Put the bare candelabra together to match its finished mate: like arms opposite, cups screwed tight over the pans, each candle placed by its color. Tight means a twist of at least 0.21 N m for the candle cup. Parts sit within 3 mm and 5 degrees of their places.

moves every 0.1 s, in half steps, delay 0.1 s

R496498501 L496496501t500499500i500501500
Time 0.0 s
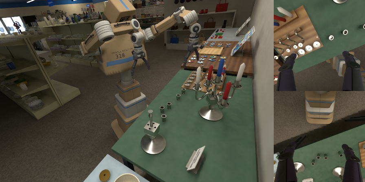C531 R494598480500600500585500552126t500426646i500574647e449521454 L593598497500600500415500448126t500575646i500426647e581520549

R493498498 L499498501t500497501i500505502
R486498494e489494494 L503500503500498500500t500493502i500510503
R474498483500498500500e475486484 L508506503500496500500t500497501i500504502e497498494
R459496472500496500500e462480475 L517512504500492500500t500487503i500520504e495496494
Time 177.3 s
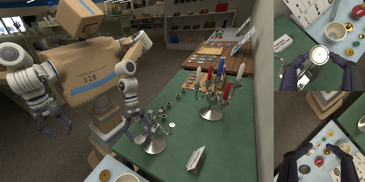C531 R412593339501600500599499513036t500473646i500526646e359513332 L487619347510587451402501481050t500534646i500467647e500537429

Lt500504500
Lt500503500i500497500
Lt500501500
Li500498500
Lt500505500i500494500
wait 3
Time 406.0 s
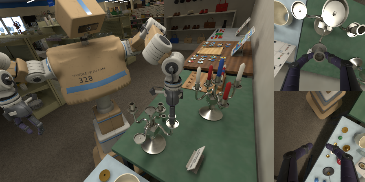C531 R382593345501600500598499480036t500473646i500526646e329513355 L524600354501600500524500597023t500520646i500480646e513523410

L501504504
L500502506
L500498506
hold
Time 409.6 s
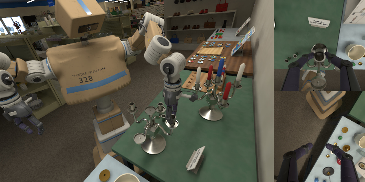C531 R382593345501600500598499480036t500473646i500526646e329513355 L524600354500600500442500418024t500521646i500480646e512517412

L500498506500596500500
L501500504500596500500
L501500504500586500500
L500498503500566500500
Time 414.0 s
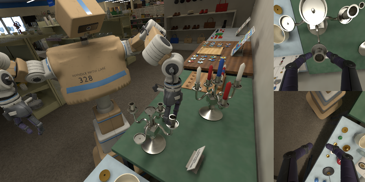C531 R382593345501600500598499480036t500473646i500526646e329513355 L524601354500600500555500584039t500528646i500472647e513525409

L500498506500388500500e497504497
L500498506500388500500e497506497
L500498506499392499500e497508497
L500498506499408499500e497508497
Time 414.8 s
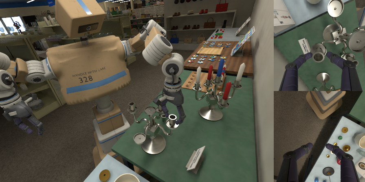C531 R382593345501600500598499480036t500473646i500526646e329513355 L524600354501600500442500581039t500528646i500472647e513525409

hold
L501498504i500501500
L503502503t500496499i500506499
Lt500499500i500501500
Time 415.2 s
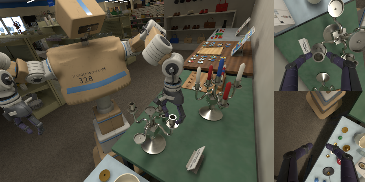C531 R382593345501600500598499480036t500473646i500526646e329514355 L524601354501600500442500581039t500528646i500473647e513525409

Lt500496499i500506499
Lt500500501i500499501
hold
Lt500496501i500504501
Lt500495500i500505500
Lt500494500i500506500
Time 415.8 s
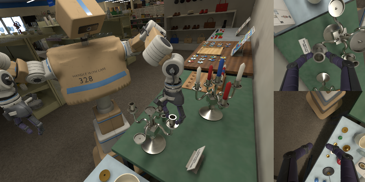C531 R382593345501600500598499480036t500473646i500526646e329514355 L524601354501600500442500581033t500525646i500475647e513525409

Lt500494500i500501500
Lt500497499i500506498
Lt500494497i500512496
Lt500491496i500518494
Lt500490496i500516494
Li500516494
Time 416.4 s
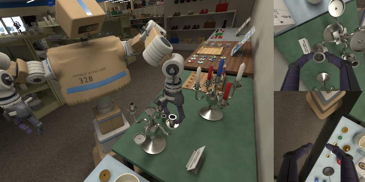C531 R382593345501600500598499480036t500473646i500526646e329514355 L524601354501600500442500581024t500520646i500480647e513525409

hold
hold
L500498506500510500500
L500498506500528500500
L500500506500552500500
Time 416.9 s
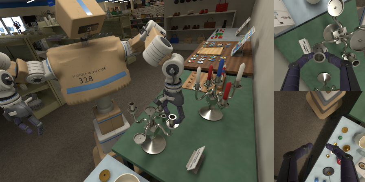C531 R382593345501600500598499480036t500473646i500526646e329514355 L524601354501600500446500584024t500520646i500480647e513525409

L500500506500574500500
L500500506500588500500
L500500506500594500500
L500500506501592501500
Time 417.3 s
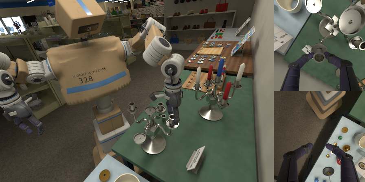C531 R382593345501600500598499480036t500473646i500526646e329514355 L524601354501600500498500600024t500520646i500480646e513523410

L500500506501592501500
L500500506500594500500
L500500506500596500500
L500498506500594500500
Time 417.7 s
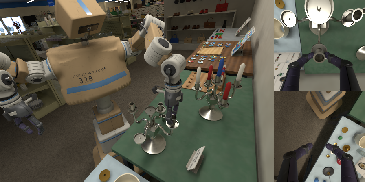C531 R382593345501600500598499480036t500473646i500526646e329514355 L524601354501600500561500580024t500520646i500480646e513520411

L498498504500592500500
L500500503500594500500
L500500503500596500500
L501500504500594500500i500514496
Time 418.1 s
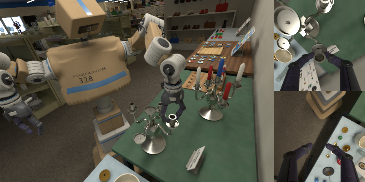C531 R382593345501600500598499480036t500473646i500526646e329514355 L524601354501600500597499524024t500521646i500481646e512518412

L500498506500592500500
L500498506500592500500
L501500504500596500500
L501500504500596500500
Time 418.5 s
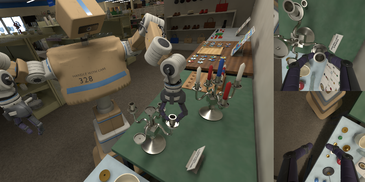C531 R382593345501600500598499480036t500473646i500526646e329514355 L524601354500600500591500459024t500521646i500481646e513518412

L500498503500594500500
L498498504500594500500
L500500506500594500500
L501500504500594500500
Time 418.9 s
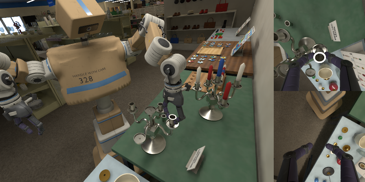C531 R382593345501600500598499480036t500473646i500526646e329514355 L524601354500600500545500411024t500521646i500481646e512519412

L501500504500594500500
L498498504500594500500
L498498504500594500500
L501500504500592500500
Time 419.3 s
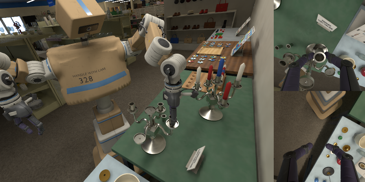C531 R382593345501600500598499480036t500473646i500526646e329514355 L524601354500600500479500402024t500521646i500481646e512519412

L501500504500596500500
L500498506500596500500
L500498506500594500500
L501500504500594500500
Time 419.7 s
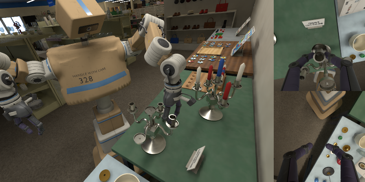C531 R382593345501600500598499480036t500473646i500526646e329514355 L524601354501600501422501437024t500521646i500480647e512519412

L500500503500594500500
L498500504500584500500
L500498506500566500500
L501498504501544501500
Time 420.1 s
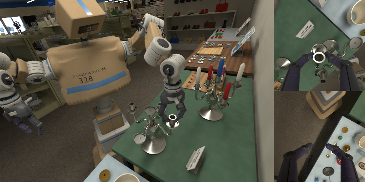C531 R382593345501600500598499480036t500473646i500526646e329514355 L524601354501600500400501494024t500520646i500480647e512519412

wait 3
Lt500495499i500508498
Lt500501500i500501500
Lt500502500i500498500
Lt500504500i500496500
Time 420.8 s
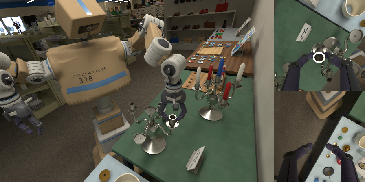C531 R382593345501600500598499480036t500473646i500526646e329514355 L524601354501600501400500507026t500521646i500479647e512519411

Lt500507500i500493500
Lt500505500i500493499
Li500496499
hold
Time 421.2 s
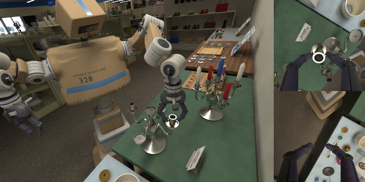C531 R382593345501600500598499480036t500473646i500526646e329514355 L524601354500600501400500507038t500528646i500472647e512519411

hold
Li500501500
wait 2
L500498506500490500500
L500498506497476500500
L501498504497460500500
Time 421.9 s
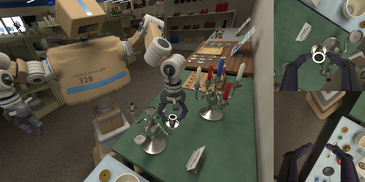C531 R382593345501600500598499480036t500473646i500526646e329514355 L524601354501600501400500502038t500528646i500473646e512519411

L503498503500446500500e499530484
L500498503500422500500e494540478
L498498504500400500500e494534481
L500498506500388500500e492524485
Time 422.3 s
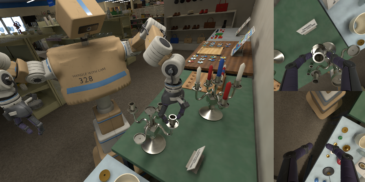C531 R382593345501600500598499480036t500473646i500526646e329514355 L524601353500600500410500457038t500528646i500473646e513523410

L500498506500386500500e491516490
L500500508500388500500e492510494
L500498506500388500500e493504495
L500496506500384500500e493504495
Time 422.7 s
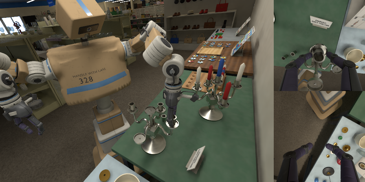C531 R382593345501600500598499480036t500473646i500526646e329514355 L524601354500600500469500405038t500528646i500473646e513526409

L500498506500388500500e495504494
L500500506500388500500e496504496
L501498504499384499500e496502498
L500500506500384500500e495504497
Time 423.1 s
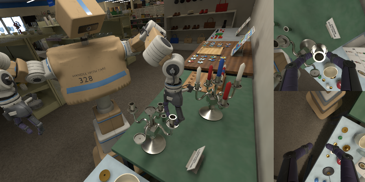C531 R382593345501600500598499480036t500473646i500526646e329513355 L524601354500600500547500412038t500528646i500473646e513525409

L500498506500386500500e496506496
L500498506500386500500e496506496
L500500506500388500500e496506496
L500498506500386500500e495506497
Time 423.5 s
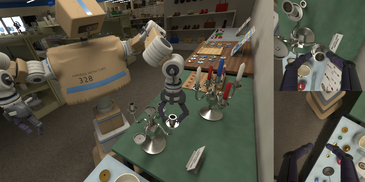C531 R382593345501600500598499480036t500473646i500526646e329513355 L524601354500600500599500485038t500528646i500473646e513526409

L500498506499386499500e496506496
L501498507499384499500e497504497
L503498506499384501500e497502497
L500498506499386501500e495504497
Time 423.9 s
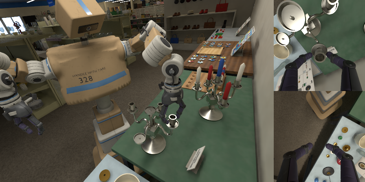C531 R382593345501600500598499480036t500473646i500526646e329513355 L524601354501600500585499553038t500528646i500473646e513526409

L500498506500386500500e495506497
L500498506500388500500e495506497
L501498504500386500500e496506496
L501498504499386499500e497506497
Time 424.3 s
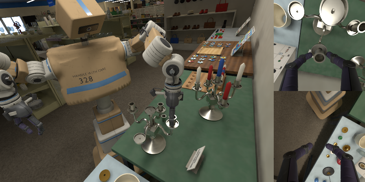C531 R382593345501600500598499480036t500473646i500526646e329514355 L524601354501600501519499598038t500528646i500473646e513526409

L500498506499392499500e499502499
L500500506499408501500e499506499
L500498506499430501500
L500498506500462500500
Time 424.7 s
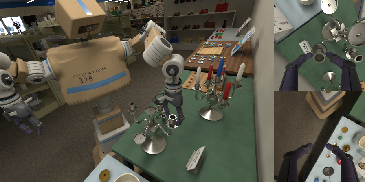C531 R382593345501600500598499480036t500473646i500526646e329514355 L524601354500600500451500587038t500528646i500473646e513526409

hold
hold
hold
Lt500495500i500504500
hold
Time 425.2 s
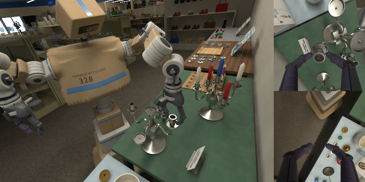C531 R382593345501600500598499480036t500473646i500526646e329514355 L524601354501600501442500581038t500528646i500473646e512527408

Li500504500
Lt500495500i500504500
Li500504500
Lt500498500i500504500
Li500501500
Lt500495498i500506498
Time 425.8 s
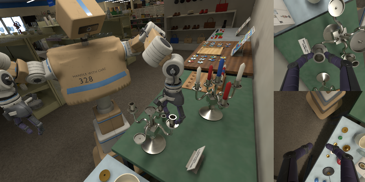C531 R382593345501600500598499480036t500473646i500526646e329514355 L524601354501600501442500581025t500520646i500479646e512527408

Lt500491497i500511496
Lt500489496i500514495
hold
L500498506499502501500
L500500506499518501500
L501500504500538500500
L501500504500564500500
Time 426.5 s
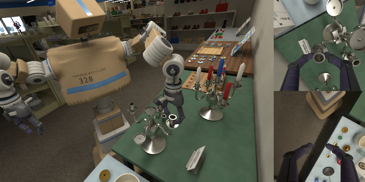C531 R382593345501600500598499480036t500473646i500526646e329514355 L524601354500600500449500586024t500520645i500479646e513526409

L500500506500584500500
L501500507500592500500
L501500504500594500500
L501500504500594500500
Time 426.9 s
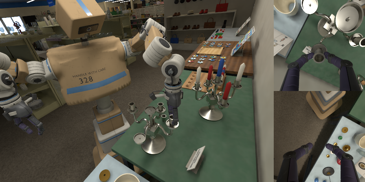C531 R382593345501600500598499480036t500473646i500526646e329514355 L524601354501600500505500600024t500520645i500479646e513523410

L498498504500596500500
L500498506500596500500
L501500504500592500500
L501500504500592500500
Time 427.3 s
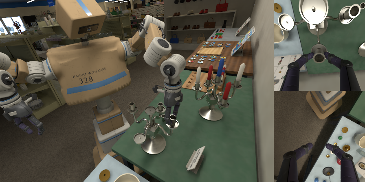C531 R382593345501600500598499480036t500473646i500526646e329514355 L524601354501600500567499574024t500520645i500479646e512520411

L500498503500594500500
L498498504501594501500
L498500504501596501500
L500500506500594500500
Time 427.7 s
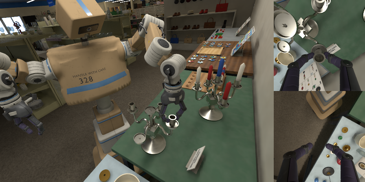C531 R382593345501600500598499480036t500473646i500526646e329514355 L524601354500600500599500515024t500520645i500480646e512519412

L500500506500592500500
L500498506500594500500
L500500506500594500500
L500500506500594500500
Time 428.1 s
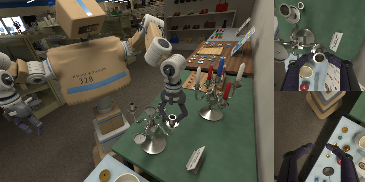C531 R382593345501600500598499480036t500473646i500526646e329514355 L525601354500600500587500451024t500520646i500480645e512519412

L498498504500594500500
L498498504500596500500
L500500506500594500500
L501500504500594500500
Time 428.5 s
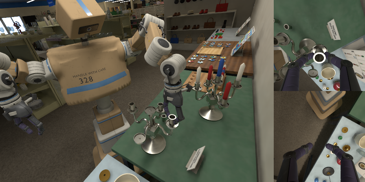C531 R382593345501600500598499480036t500473646i500526646e329514355 L524601354500600500536500407024t500520646i500480645e512519412

L501500504500594500500
L498498504500594500500
L498498504500594500500
L498500504500594500500
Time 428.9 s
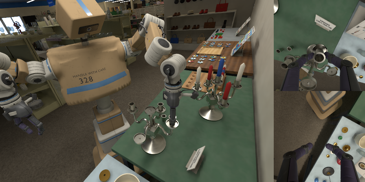C531 R382593345501600500598499480036t500473646i500526646e329514355 L524601354500600500471500404024t500520645i500480645e512519412

L500500506500594500500
L501500504501594501500
L501498504501594501500
L500498506500596500500
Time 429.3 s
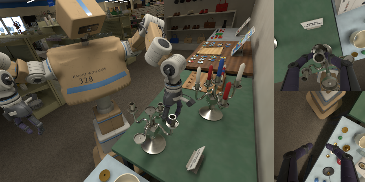C531 R382593345501600500598499480036t500473646i500526646e329514355 L524602354500600501417500444024t500520645i500480646e512519412

L500500506500590500500
L501500504500576500500
L500498503500556500500
L500498506500530500500
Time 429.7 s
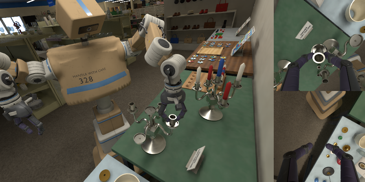C531 R382593345501600500598499480036t500473646i500526646e329514355 L524602354500600501400500500024t500520645i500479646e512519412

hold
L501498504
hold
hold
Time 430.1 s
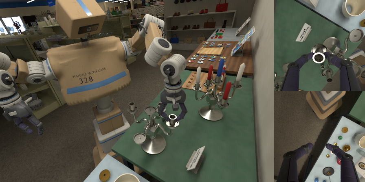C531 R382593345501600500598499480036t500473646i500526646e329514355 L524602354500600501400500508024t500520645i500479646e512519412

Lt500493498i500511497
Lt500498499i500504499
Lt500501500i500499500
Lt500503500i500497500
Lt500505500i500495500
hold
Lt500504500i500498500
Lt500503500i500499500
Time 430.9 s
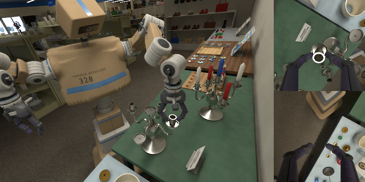C531 R382593345501600500598499480036t500473646i500526646e329514355 L524602354500600501400500507033t500524645i500474646e512519412

hold
Li500499500
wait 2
L501498504500490500500
L501498504500476500500
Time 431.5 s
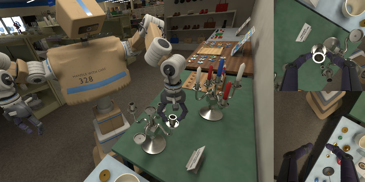C531 R382593345501600500598499480036t500473646i500526646e329514355 L524602354500600501400500507038t500527645i500473646e512519412

L500498503500460500500e502520490
L500498503499446499500e502530487
L500498506499420499500e499534484
L500500506500400500500e495530486
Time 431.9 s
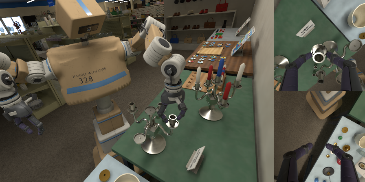C531 R382593345501600500598499480036t500473646i500526646e329514355 L524602354501600500403501474038t500527645i500473646e513522411

L500498506500390500500e492522485
L500498506500388500500e492516488
L500498506500386500500e493510493
L500500506500388500500e493506495
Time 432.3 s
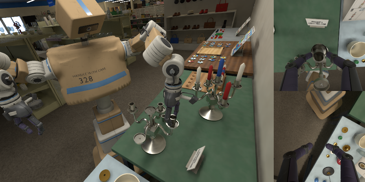C531 R382593345501600500598499480036t500473646i500526646e329514355 L524601354500600500450500413038t500527645i500473646e513526409

L500498506500386500500e495504497
L500498506500388500500e495506497
L500498506499386499500e496506496
L500498506499388499500e496504496
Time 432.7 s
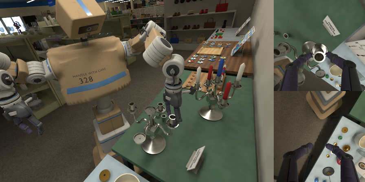C531 R382593345501600500598499480036t500473646i500526646e329514355 L524602354500600500529500404038t500527645i500473646e513526409

L500498506500386500500e495502497
L500500506500386500500e495504497
L500498506500386500500e495506497
L500498506499388501500e497506497
